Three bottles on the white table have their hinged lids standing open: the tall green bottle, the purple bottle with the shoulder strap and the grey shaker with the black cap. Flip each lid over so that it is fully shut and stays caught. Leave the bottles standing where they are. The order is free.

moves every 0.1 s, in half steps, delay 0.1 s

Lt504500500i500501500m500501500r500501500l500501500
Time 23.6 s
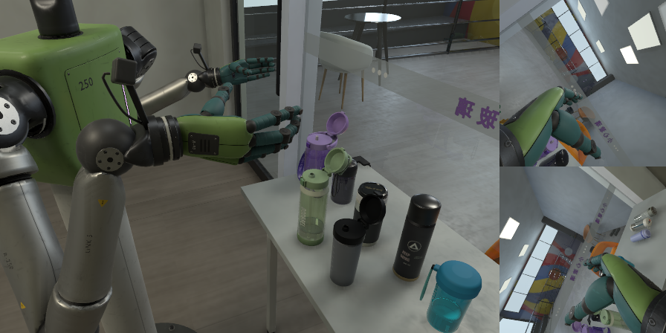C532 R501550375552490585585519450096t515488623i521606624m504606625r487607622l472604602e424629336 L507581530577484438438506422096t515512623i521394624m504394625r487393622l472396602e378622522

Lt517492501i501500500m500514501r500509502l500509505
Lt517482502i501513503m500515501r499515503l497512506
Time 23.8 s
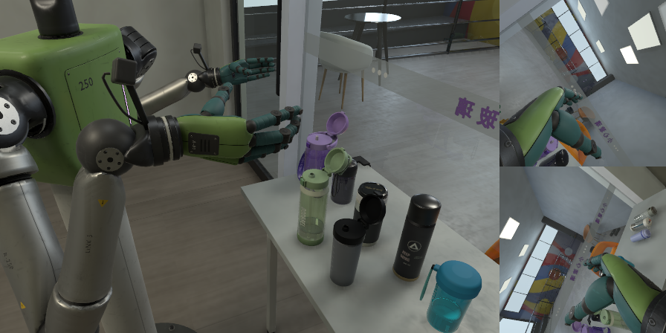C532 R501550375552490585585519450096t515488623i521606624m504606625r487607622l472604602e424629336 L507581530577484438438506422096t517512623i521395624m504395625r487394622l472397603e378622522

Lt513475502i501514503m499514500r498515502l496513505
Lt508476500i500514503m500513500r499515501l497511504
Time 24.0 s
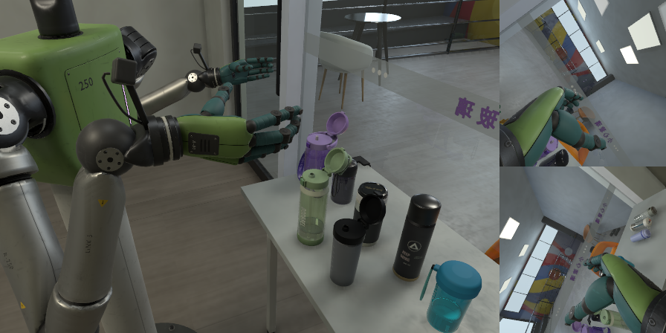C532 R501550375552490585585519450096t515488623i521606624m504606625r487607622l472604602e424629336 L507581530577484438438506422081t531500625i522401626m504407626r487404624l470405607e378622522

Lt506481498i500515501m500512500r500514500l498504502
Lt506488498i499515501m500511500r501514499l498499500
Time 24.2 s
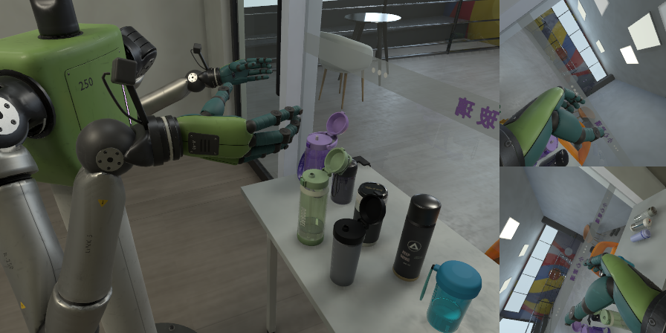C532 R501550375552490585585519450096t515488623i521606624m504606625r487607622l472604602e424629336 L507581530577484438438506422058t535485625i522410628m504414626r486413624l469415610e378622522

Lt506494498i499513500m500510500r501514499l499498499
Lt507497498i499509499m500510499r501512498l500502500
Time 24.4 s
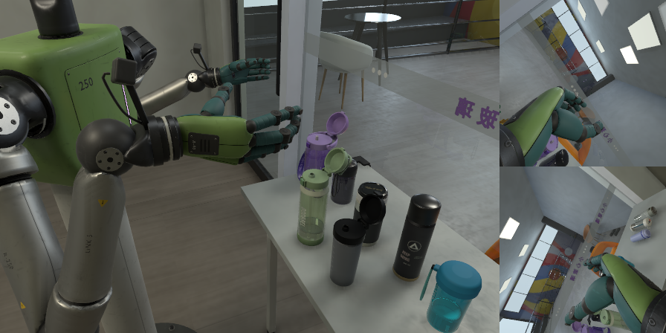C532 R501550375552490585585519450096t515488623i521606624m504606625r487607622l472604602e424629336 L507581530577484438438506422042t539478624i522421628m504421626r487422624l467413610e378622522

Lt508499498i500505499m500510499
Lt508499498i500504499l502506501
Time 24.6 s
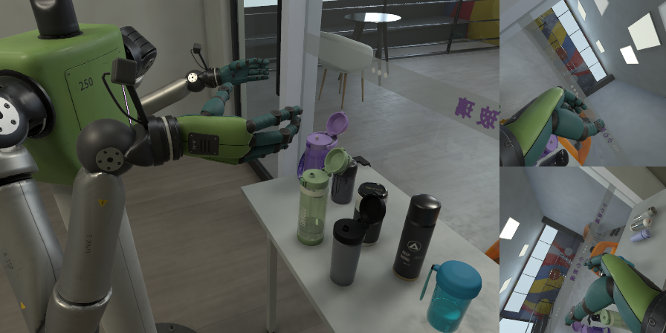C532 R501550375552490585585519450096t515488623i521606624m504606625r487607622l472604602e424629336 L507581530577484438438506422034t543476622i521426628m504427626r487430623l468414610e378622522

Lt508500498i500504499l502506501
Lt508499497i500504498l502506500
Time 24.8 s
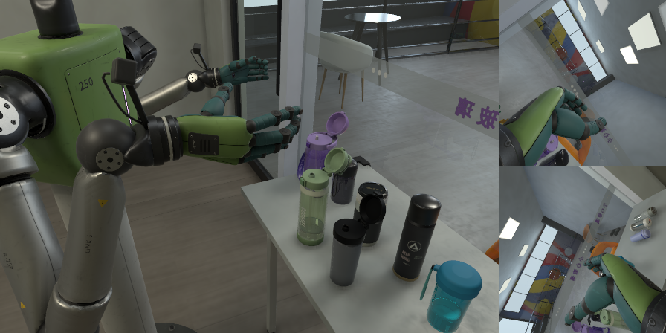C532 R501550375552490585585519450096t515488623i521606624m504606625r487607622l472604602e424629336 L507581530577484438438506422031t548476621i521428627m504432625r487432622l469417611e378622522

Lt508499497i500504498
L508502499506500505500t508499497i500502499l501503500
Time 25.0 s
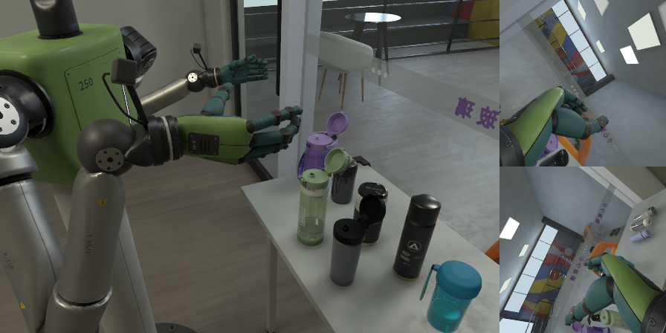C532 R501550375552490585585519450096t515488623i521606624m504606625r487607622l472604602e424629336 L507581530577484438438506422029t553475619i521431626m504432625r487432622l470421611e378622522

L522506496515500509500t508500497l501505500
L541512494527502515500t507499497
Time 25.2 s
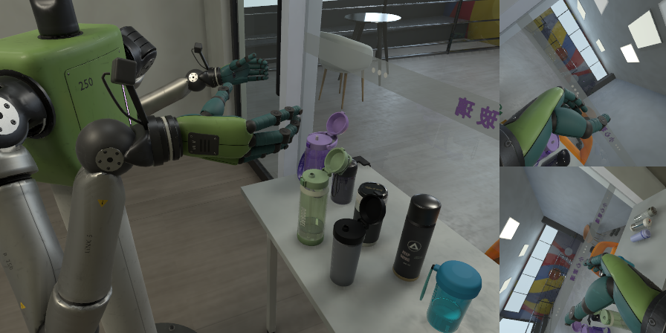C532 R501550375552490585585519450096t515488623i521606624m504606625r487607622l472604602e424629336 L508582530577488438438507422028t558475618i521433625m504432625r487432622l470423611e379622523

L553516493534502521500t507499497l501503499
L561520494540502526500t507499496l501502499
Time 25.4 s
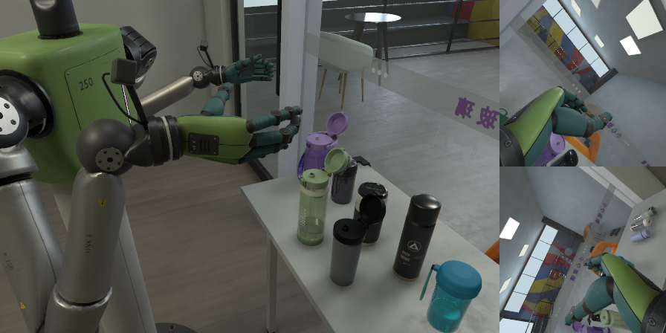C532 R501550375552490585585519450096t515488623i521606624m504606625r487607622l472604602e424629336 L513584529577500436437512423027t563474616i521433625m504432625r487432622l471426611e383623527

L563520492542500526500t507499496l501503499
L563520492542500526500t507499496
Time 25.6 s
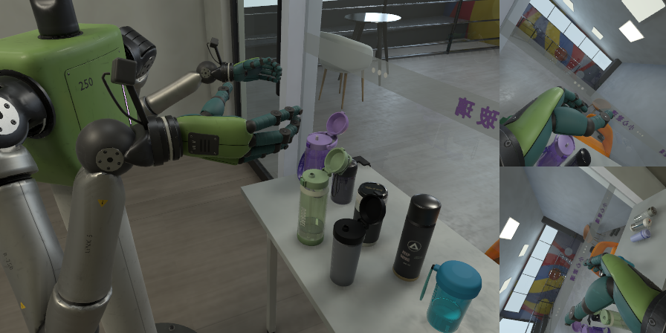C532 R501550375552490585585519450096t515488623i521606624m504606625r487607622l472604602e424629336 L520587528576517437435517426026t568474613i521433625m504432625r487432622l472428610e390623532

L563518492540502526500t507499496
L563518490540502526500t507498496
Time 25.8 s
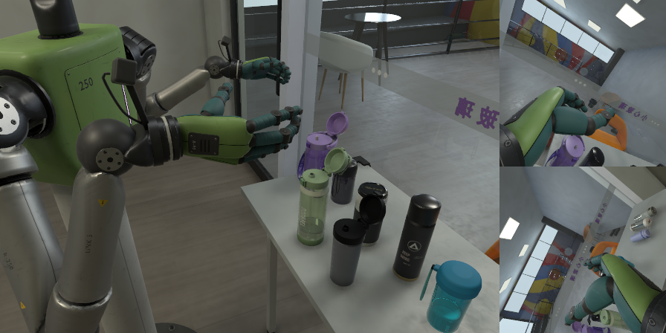C532 R501550375552490585585519450096t515488623i521606624m504606625r487607622l472604602e424629336 L527590527573534441433522429026t572473611i521433625m504432625r487432622l472429609e399623537

L561520488542500526500t506498496
L563520488542500526500t506498495
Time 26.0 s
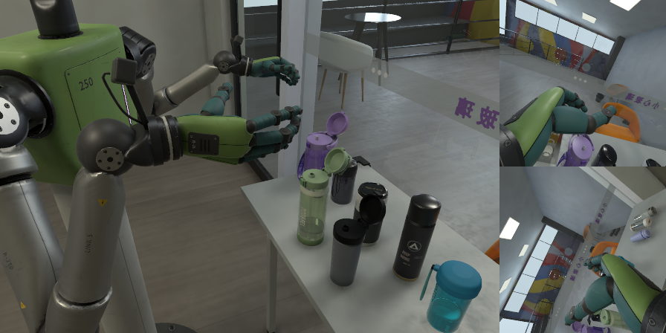C532 R502550375552490585585519450096t515488623i521606624m504606625r487607622l472604602e424629336 L535593526567553449429526435024t577472608i521433625m504432625r487432622l472430609e412618547

L563520488540502524500t506498495e583440558
L566520486540502524500t506498495
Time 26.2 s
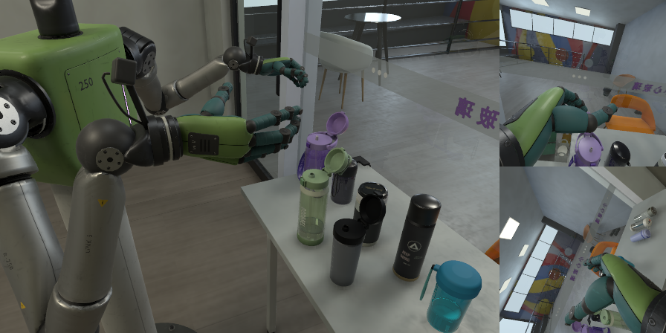C532 R501550375552490585585519450096t515488623i521606624m504606625r487607622l472604602e424629336 L540595526563563455427529438023t580471605i521433625m504432625r487432622l472430609e417615550

L564522486542502526500t506498495
L564522486542502526500t506498495
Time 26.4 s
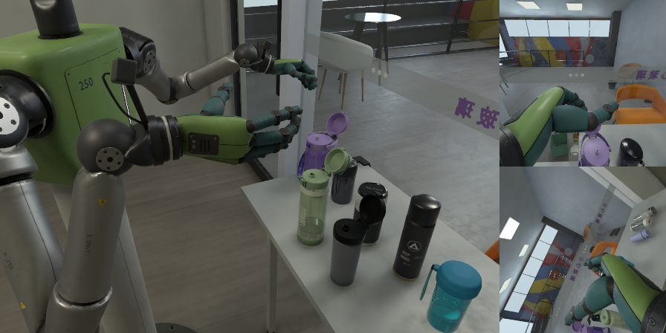C532 R501550375552490585585519450096t515488623i521606624m504606625r487607622l472604602e424629336 L549599524554578468423531445022t585469601i521433625m504432625r487432622l472430609e431603558

L564522484540502526500t506498495
L557520487536502522500t505498495
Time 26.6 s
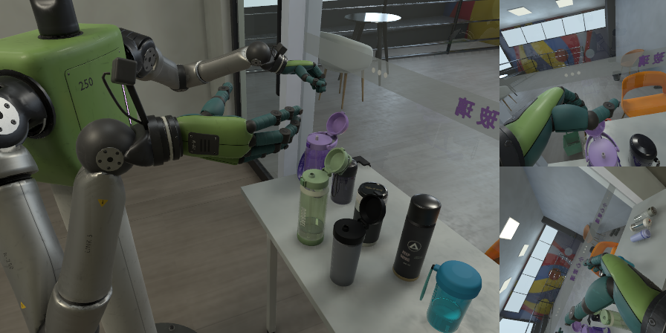C532 R501550375552490585585519450096t515488623i521606624m504606625r487607622l472604602e424629336 L554601524548585477420531449021t588468599i521433625m504432625r487432622l472430609e436598561

L547518494530500519500t505498494
L540518498529500517500t505497494e566494478
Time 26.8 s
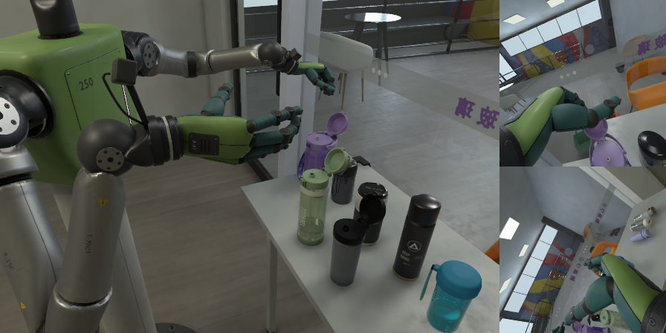C532 R502550375552490585585519450096t515488623i521606624m504606625r487607622l472604602e424629336 L559603523541591489417531453020t591467596i521433625m504432625r487432622l472430609e446587563

L541516494527500517500t505497494e566536460
L541518488525502516500t505497494
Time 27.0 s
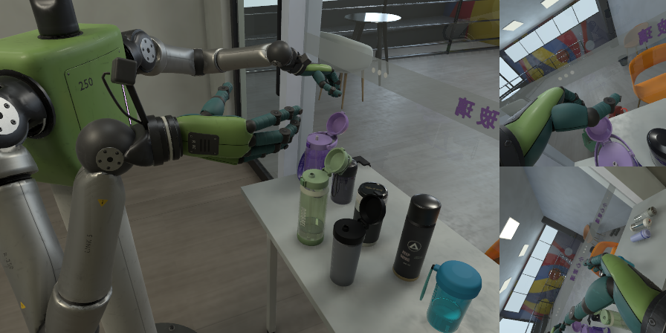C532 R501550375552490585585519450096t515488623i521606624m504606625r487607622l472604602e424629336 L563605523535594498415531456018t594465592i521433625m504432625r487432622l472430609e453585561

L533512489519502512500t505497493
L517506494510500505500t507495489l500501500
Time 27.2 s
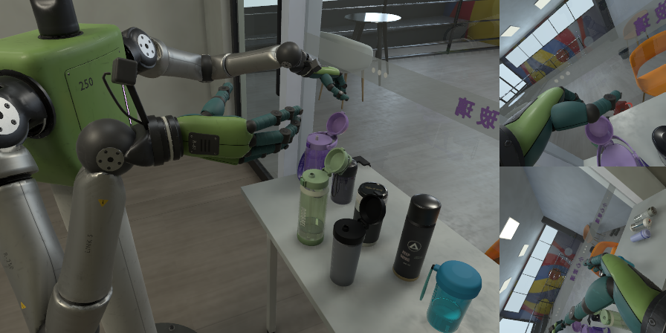C532 R502550375552490585585519450096t515488623i521606624m504606625r487607622l472604602e424629336 L568607522529595506413529460016t597463588i521433625m504432625r487432622l473429609e461589556

Lt507494487l501500500
Lt507493486l502500500
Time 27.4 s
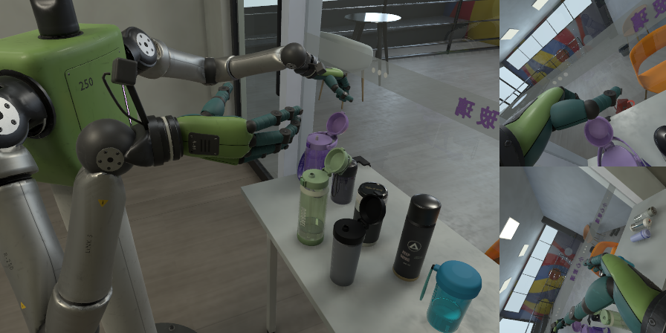C532 R502550375552490585585519450096t515488623i521606624m504606625r487607622l472604602e424629336 L569607522528596509413529460013t602461581i521433625m504432625r487432622l473430609e464590554

Lt506493486
L513510509t504494487l502500499
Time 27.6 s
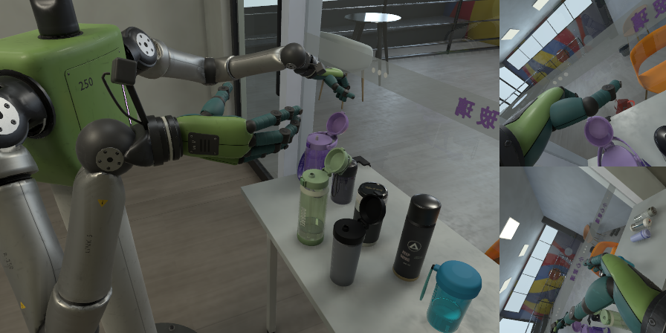C532 R501550375552490585585519450096t515488623i521606624m504606625r487607622l472604602e424629336 L569607522528596509413529460009t606456572i521433625m504432625r487432622l473430609e464590554

L539534532502500500500t503494489
L554558541t502495490
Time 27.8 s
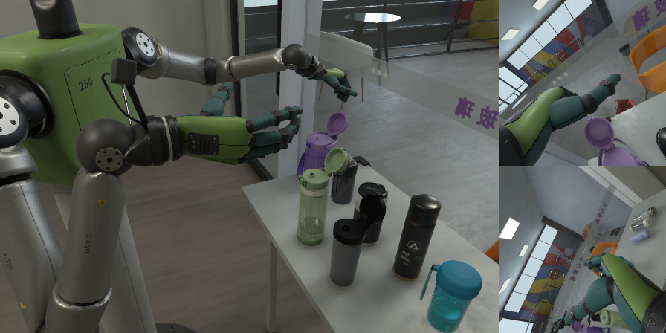C532 R501550375552490585585519450096t515488623i521606624m504606625r487607622l472604602e424629336 L571609524528596509413529460005t609452564i521433625m504432625r487432622l473430609e464591554

L547574533
L530580519
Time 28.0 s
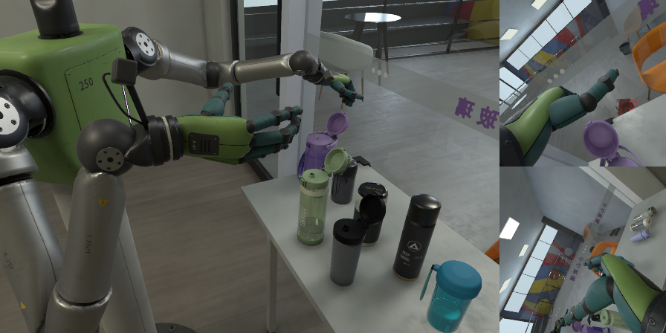C532 R502550375552490585585519450096t515488623i521606624m504606625r487607622l472604602e424629336 L577616528527596509413529460002t610449558i521433625m504432625r487432622l473430609e466593552

L513582507
L498572498
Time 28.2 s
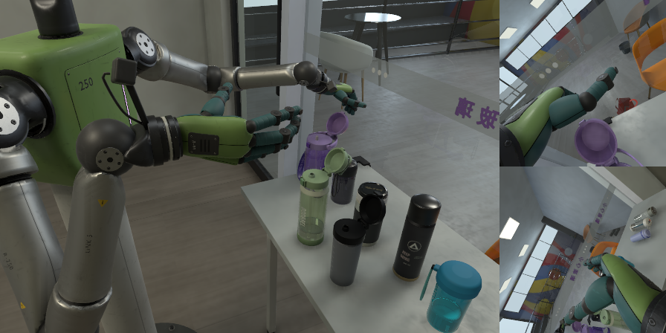C532 R501550375552490585585519450096t515488623i521606624m504606625r487607622l472604602e424629336 L579625530528596509413529460001t610448556i521433625m504432625r487432622l473430609e466596549

L485548491
L477518488
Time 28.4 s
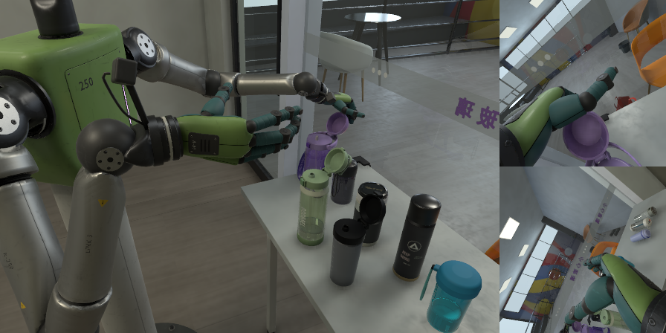C532 R502550375552490585585519450096t515488623i521606624m504606625r487607622l472604602e424629336 L579632529528596509413529460001t611448556i521433625m504432625r487432622l473430609e465599548

L477488488e487488515
L477468488
